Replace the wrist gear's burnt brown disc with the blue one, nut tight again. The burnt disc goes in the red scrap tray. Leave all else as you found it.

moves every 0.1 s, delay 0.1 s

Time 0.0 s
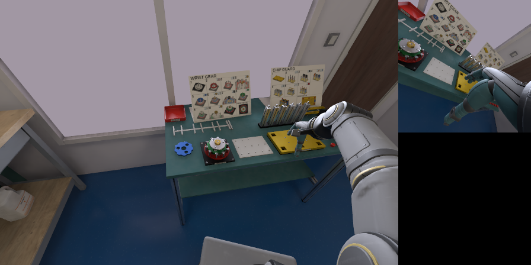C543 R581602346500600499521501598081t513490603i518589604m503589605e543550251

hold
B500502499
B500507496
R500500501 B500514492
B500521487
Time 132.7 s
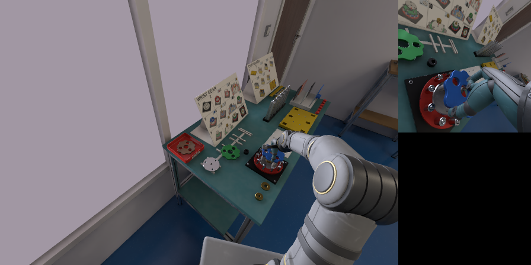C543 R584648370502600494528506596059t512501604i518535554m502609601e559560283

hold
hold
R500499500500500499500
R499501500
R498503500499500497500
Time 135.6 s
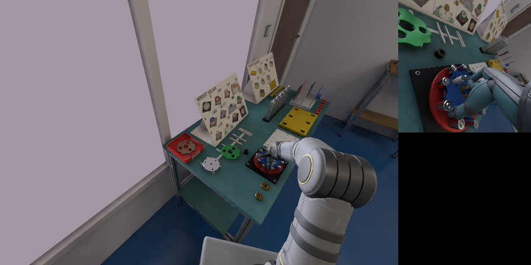C543 R583661370506600493528505596059t512501604i518535554m502609601e557563290

hold
hold
hold
Rt501494500m500507496
Rt505496501m500509494
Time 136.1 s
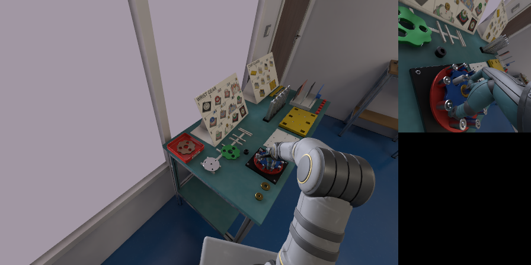C543 R583662370506600493528505596059t512501604i518535554m502609601e557564290

Rt507498502m500509494
R500500500t504495500m500507495
Rt498491498m501503498
Rt496491497m501500500
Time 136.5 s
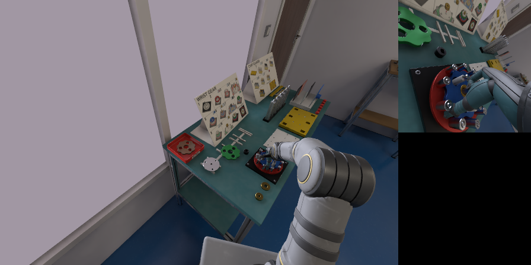C543 R583661370507600493528505596068t518496605i518535554m502619595e557564290

Rt496494498
Rm501499501
hold
hold
R501494500
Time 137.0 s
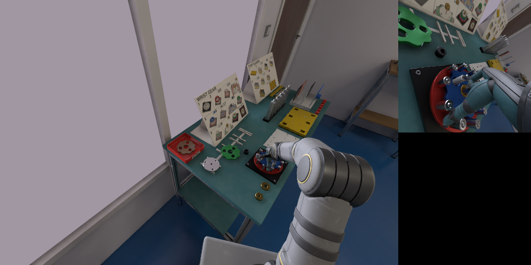C543 R583661370507600493528505596077t513487603i518535554m503619595e557564290

R501487500m501499500
R500475500
R499465499
R499454499500499500500m500501500
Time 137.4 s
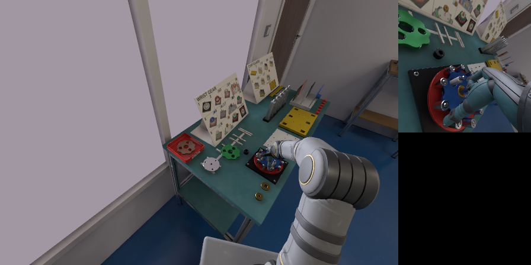C543 R584658370507600493528505596077t513488603i518535554m504618595e557562288

R499451496500497501500
R497460489501491503500
R494473480501485506500
R493486473501480508500
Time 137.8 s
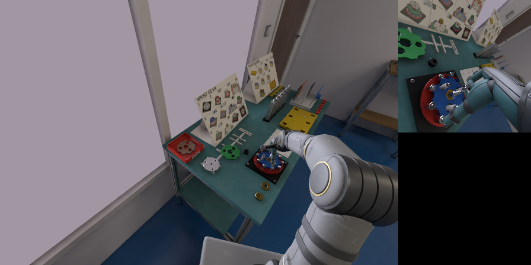C543 R583643368505600494524505597077t513487603i518535554m504619595e558557278

R492493470502477509500
R492497470502476509500
R491499470502476510500
R491499471501476510500
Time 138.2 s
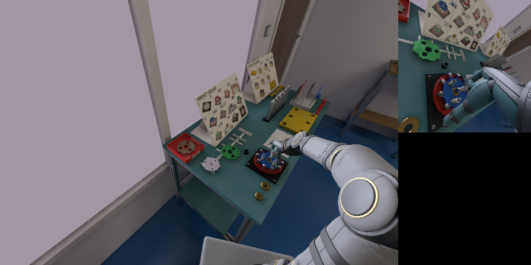C543 R580641360499600495503505600077t513488603i518535554m504619595e562555271

R491500471500475510500
R492501471499475510500
R493505471499476510500
R493517472498477509500
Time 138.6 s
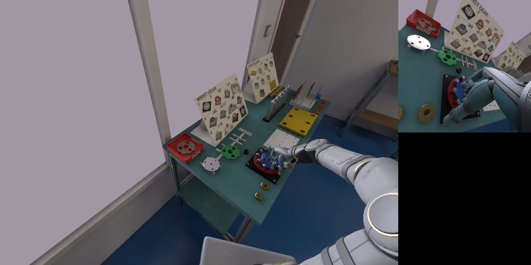C543 R577641351491599494476503597077t513488603i518535554m504619595e567556265

R494529475498480508500
R494542482498486506500
R496548490
R498544496
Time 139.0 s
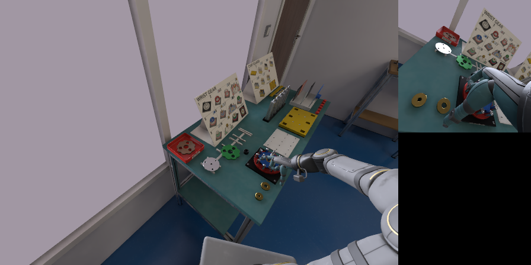C543 R575648343484598490455502589077t513488603i518535554m504619595e575560264

R500535499
R500521500
hold
hold
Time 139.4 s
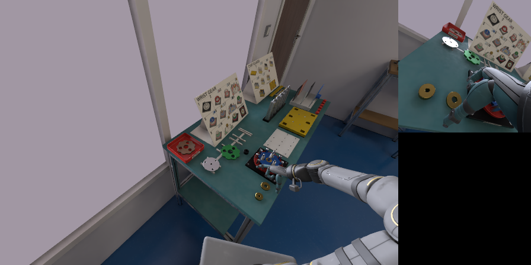C543 R575660342482598488452502588077t513488603i518535554m504619595e583565267

R500501500
hold
hold
Rt501508501i501507523m499455510
Rt500513498i498529543m501423489
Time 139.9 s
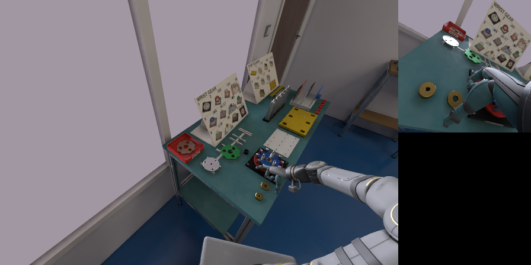C543 R575661342483598488452502588077t513488603i518535554m504619595e583566267

Rt499508501i497532547m502428465
Rt499495500i495547527
Ri498535509m499489477
Ri498519500m501498492
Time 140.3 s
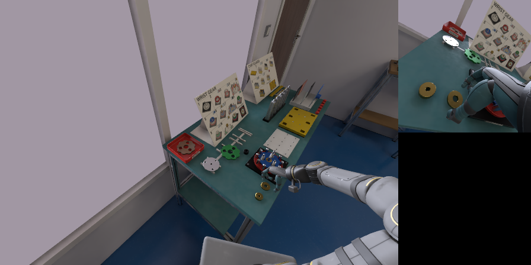C543 R575661342483598488452502588045t513496604i515568605m504539572e583566267

Ri499506499m500499495
Ri498503499
Ri499502499
hold
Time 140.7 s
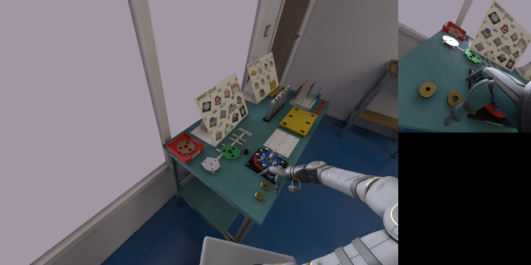C543 R575661342483598488452502588060t512490603i513588604m505537562e583566267

Rt500503501i500499500
R500502500t500508500i500495501
R500505500t500511496i500490495
R500508500500499500500t500512491i500490491
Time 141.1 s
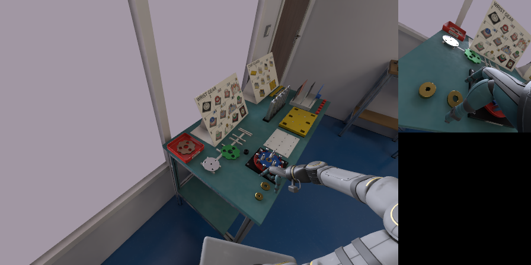C543 R575662342483598489452502588051t512495604i513582606m505536562e583566267

R500510500t500511487i500492488
R500511500t501507493i500497494
R500511500t500512499i501488498m500500499
R500513501t500500499i500499497m501500500
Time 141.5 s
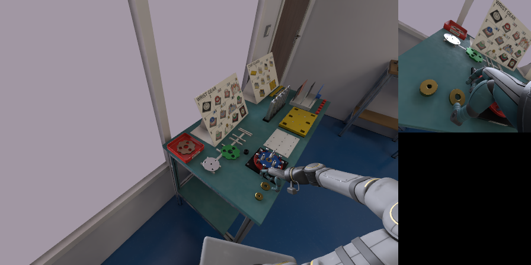C543 R574665342483598488452502588033t513508593i513571596m505536562e585568268

R500517501t500505499i501495499
R500518501t501518495i502484494m500500498
R501516500t500496499i500502497m500500501
R501511500t500500497i500500496m499500500
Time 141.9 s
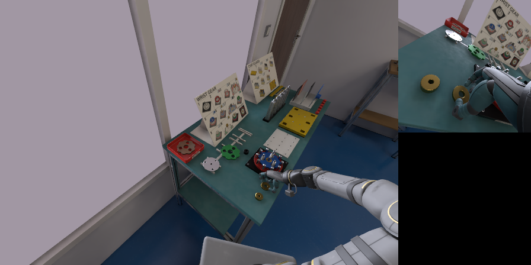C543 R574670342482598488452502587014t513520592i514558592m505537561e587570269

Rt499489499i498510500m500500501
Rt498487500i499507500
Rt497486501
Rt498485500
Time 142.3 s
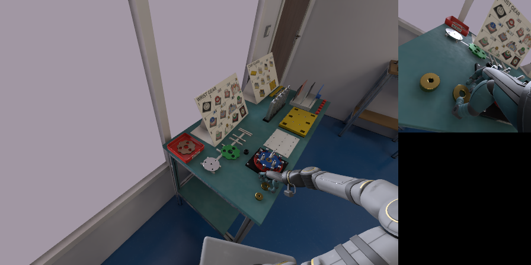C543 R575671342483598488452502588024t514516590i513568591m505536562e588571270

Rt497486499i500501500
R500504500501500501500t499495499
Rt500503499
Rt501508499i500497500
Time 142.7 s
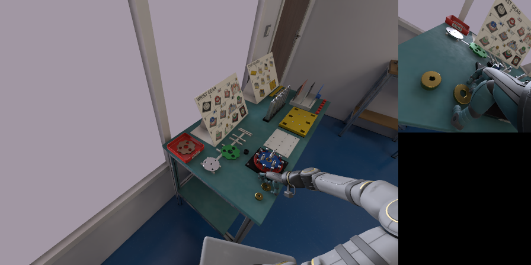C543 R575672342483598488452502588036t512505591i513570591m505536562e589572270

Rt502509499i501495500
R500500501
Rt501505500i501495500
Rt500504500i500495500
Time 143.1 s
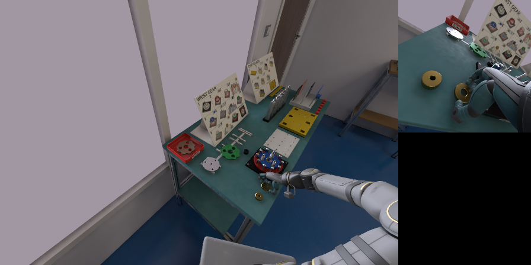C543 R574672342483598489452502588026t513513590i514565591m505536562e589572270

Ri500495500
Rt499500500i500499500
Rt500502499i500497499m500500498
R500500500t501505499i501495498m500500497
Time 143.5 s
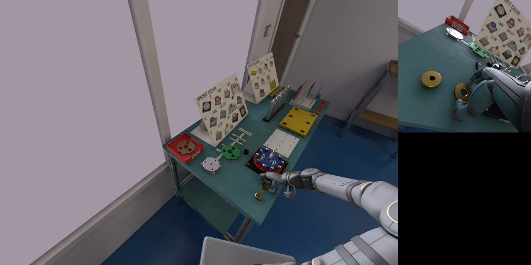C543 R575672342483598489452502588024t513514591i513563592m505536562e589572270

R500501500
Rt501506499i501494498m500500497
R500502500t500506499i501494499
Rm500500497
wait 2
Rm500500498
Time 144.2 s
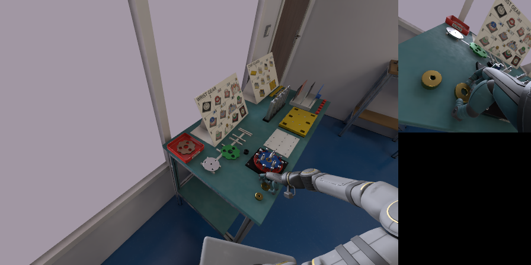C543 R575672342483598489452501588022t514515590i514563591m505537556e589572270

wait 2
R500495500m500501498
R500488500
R500475500
R500462500
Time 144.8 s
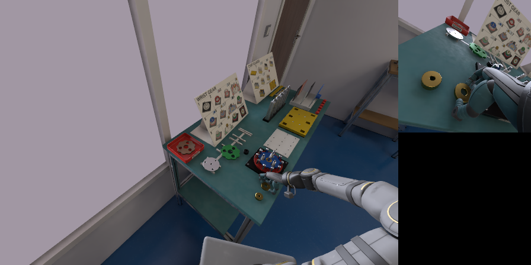C543 R574671342483598489452502588023t513515591i514563591m505537553e588572269

R501448500
R501439502
R503438510500497500500
R507443522500494501500
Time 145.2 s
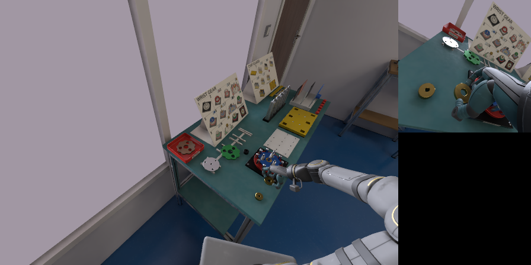C543 R575657342483598489452501588023t513515591i514562591m505538553e581564266

R514458540500489501500
R520476554500486501500
R523491564499484501500
R523501565499484500500
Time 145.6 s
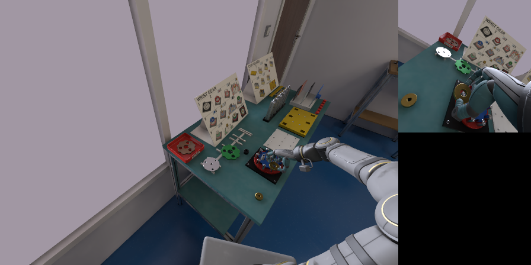C543 R578642352483598488443501582022t513515591i514562591m505538553e580564270

R519512554499487499500
R513521539500490499500
R507524523
R503522512
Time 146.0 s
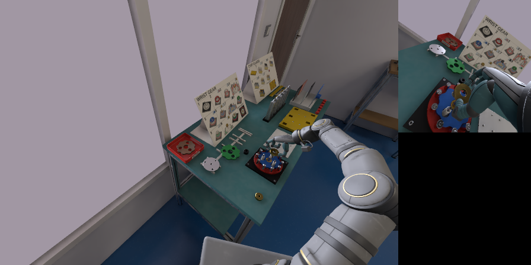C543 R584644370485598484431502573022t513515591i514562591m505538553e585581288

R501514505
hold
hold
hold
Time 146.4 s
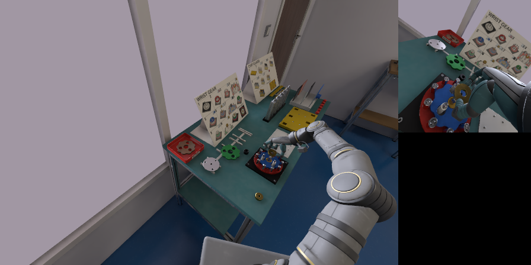C543 R585649373486598484429501571022t513515591i514562591m505538553e586586292

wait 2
R500501500
R500503500
R500506500499500500500
R500507500
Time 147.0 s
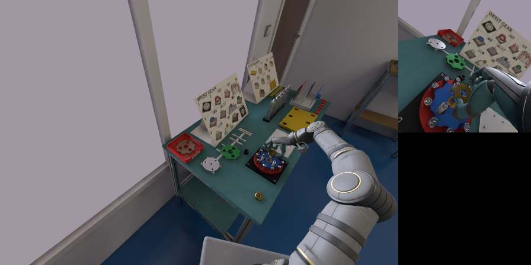C543 R585650373486598484430501571022t513515591i514562591m505538553e586587292

R500507500
R500507500499500500500
R500507500
R500507500498500499500
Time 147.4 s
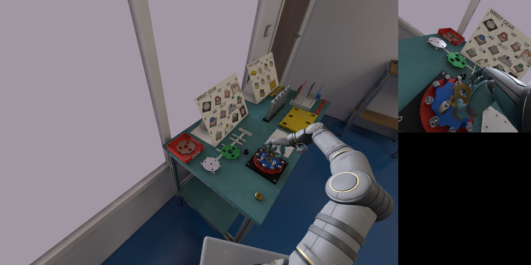C543 R585652373486598483430502571022t513515591i514562591m505538553e586588293

R500507500
R500507500
R500507500499500500500
R500507500499500500500
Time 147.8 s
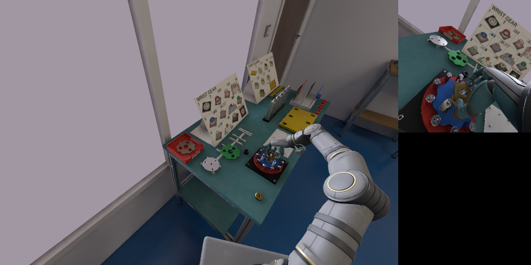C543 R585654373487597481430504571022t513515591i514562591m505538553e586589294

R499507500
R499507500499500500500
R499507500499500500500
R500507500
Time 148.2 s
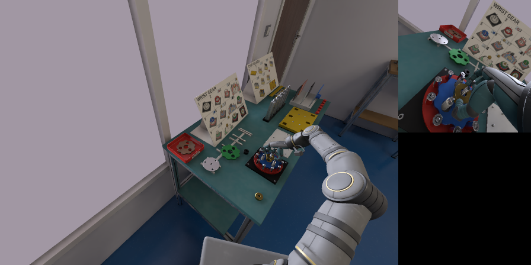C543 R585657373487597480430505571022t513515591i514562591m505538553e586590294

R500507500499500500500
R500507501499500499500
R500507501498500499500
R500507500
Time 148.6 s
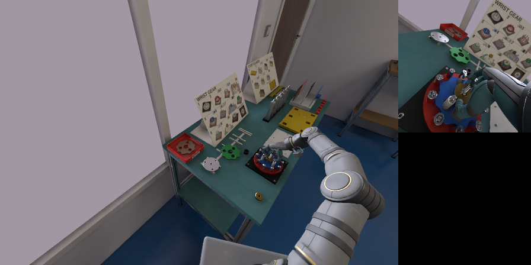C543 R585659373487597479430506571023t513515591i514562591m505538553e586591295

R500507500
R500507500499500500500
R500506500
hold
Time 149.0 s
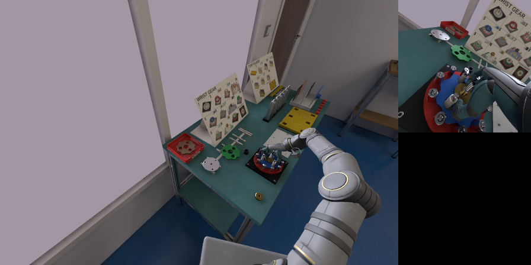C543 R585662373487597478430507571023t513515591i514562591m505538553e586593296

R500499500500500500500
hold
hold
hold
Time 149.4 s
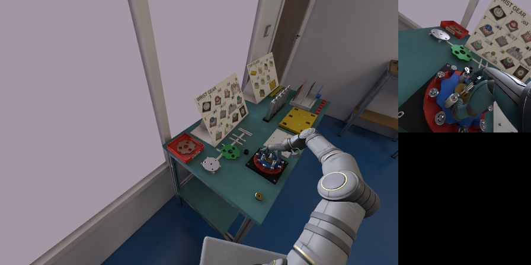C543 R585662373488597478430507571023t514515591i514562591m505538553e586593296

hold
hold
R500500501499500499500
R500501501
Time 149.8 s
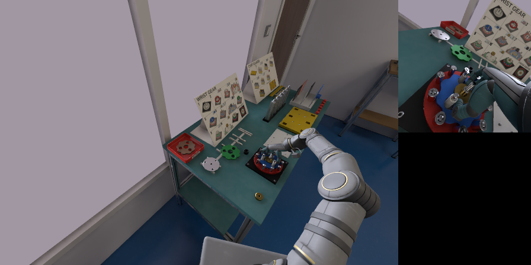C543 R585662373487597478430507571022t514515591i514562591m505538553e586593296

R500501501498500498500
R500502501498500498500
hold
hold
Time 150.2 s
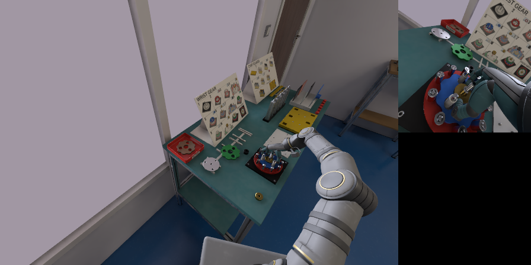C543 R585662373489596476430510571023t514515591i514562591m505538553e585593297

R500500500500500500500
hold
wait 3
Rt500503499i500497499
R500499500t500501500i500499500
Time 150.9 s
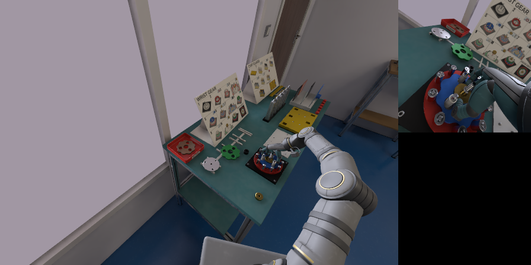C543 R585662373490596476430510570023t514515591i514562591m505538553e585593297

Rt500499500i500501500
Rt500498500i500502500
Rt500497500i500502500
Rt499497500i500503500
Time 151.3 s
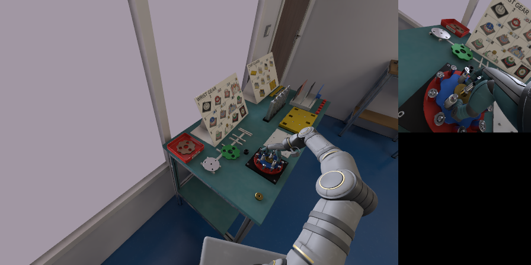C543 R585662373490596476430510570025t514514591i514564592m505538553e585592297

Rt498496500i499506500m500499503
Rt499497500m500500505
Rm500500505
Rm500500505
